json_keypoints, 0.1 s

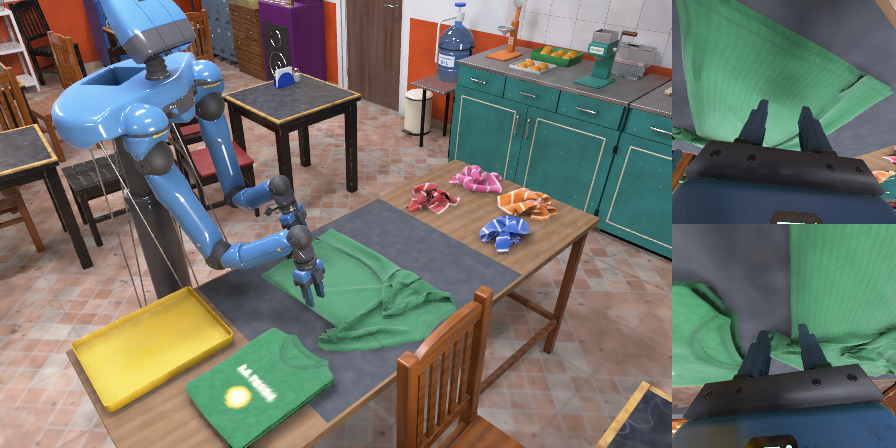R 566 -304 904, 16 -6 -99, 46 89 2, 40. L 455 -2 906, 32 -6 -95, 31 95 4, 44. Base. Camera 875 -1457 1981, -16 81 -56, 98 17 -3
{"right": {"points": [546.4, -296.9, 1022.1, 552.1, -330.5, 903.1, 579.8, -276.8, 904.6]}, "left": {"points": [416.5, 5.3, 1019.9, 464.6, 28.2, 907.8, 444.5, -32.2, 904.9]}, "base": [0.0, 0.0, 0.000]}

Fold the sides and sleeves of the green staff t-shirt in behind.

{"right": {"points": [556.1, -314.7, 1024.7, 557.6, -348.7, 905.8, 591.1, -298.5, 907.1]}, "left": {"points": [391.0, -14.8, 1017.9, 436.9, 6.5, 904.6, 414.2, -53.0, 902.1]}}
